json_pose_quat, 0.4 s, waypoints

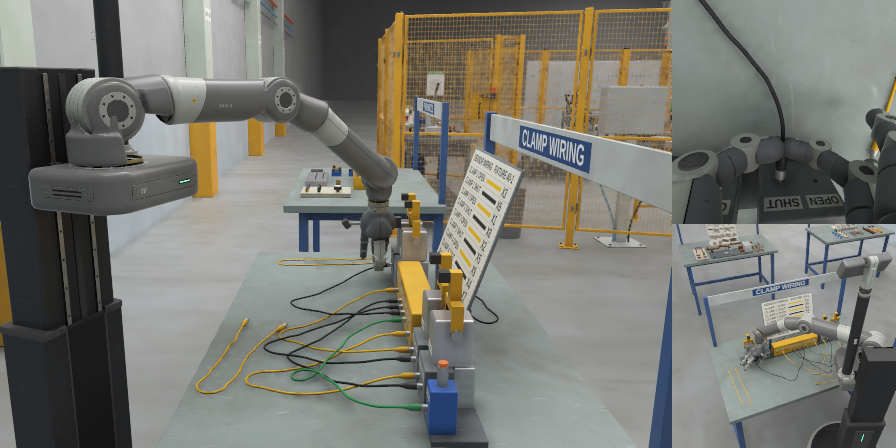R 385 684 891, -6 15 -99, -43 89 16, 0, tips 0 -12 158, 30 95 176, 0 8 161, -30 104 173. Base. Camera 933 -948 1409, -37 90 -22, 92 38 0
{"arm": {"position": [0.385, 0.684, 0.891], "rotation": [0.011, 0.222, -0.972, -0.079], "gripper": 0.000, "thumb": [0.000, -0.012, 0.158], "index": [0.030, 0.095, 0.176], "middle": [0.000, 0.008, 0.161], "ring": [-0.030, 0.104, 0.173]}, "base": [0.000, 0.000, 0.000]}

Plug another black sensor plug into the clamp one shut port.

{"arm": {"position": [0.389, 0.688, 0.900], "rotation": [-0.001, 0.229, -0.970, -0.081], "thumb": [0.000, 0.001, 0.150], "index": [0.030, 0.095, 0.177], "middle": [0.000, -0.013, 0.147], "ring": [-0.030, 0.108, 0.170]}}
